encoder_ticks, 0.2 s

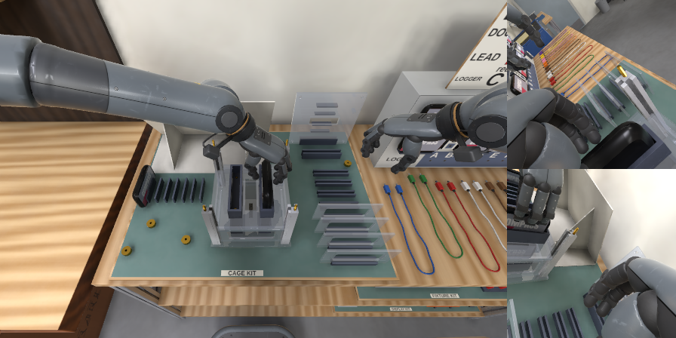R joints 83 116 -92 138 101 -36 -4, 465 -293 261, 1 0 -100, 77 64 0, 50, tips 17 14 124, 27 80 124, 6 81 125, -16 80 121. L joints 99 53 -99 115 118 -33 -32, 465 -36 201, 1 1 -100, 12 99 1, 34, tips 17 -22 124, 26 -72 124, 6 -72 125, -15 -72 121. Torso joints 767. Base. Head -1 52. Camera 126 -1 655, 62 -1 -78, -1 -100 0
2997,3364,1003,3616,3195,1641,1998,50,17,14,124,27,80,124,6,81,125,-16,80,121,3172,2650,919,3360,3388,1672,1682,34,17,-22,124,26,-72,124,6,-72,125,-15,-72,121,767,0,0,2048,2041,2635

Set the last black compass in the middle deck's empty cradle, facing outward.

2996,3364,1004,3618,3192,1641,2001,50,17,13,124,27,80,124,6,81,125,-16,81,121,3195,2726,935,3398,3426,1637,1667,34,17,-22,124,26,-72,124,6,-71,125,-15,-72,121,767,0,0,2048,2041,2635
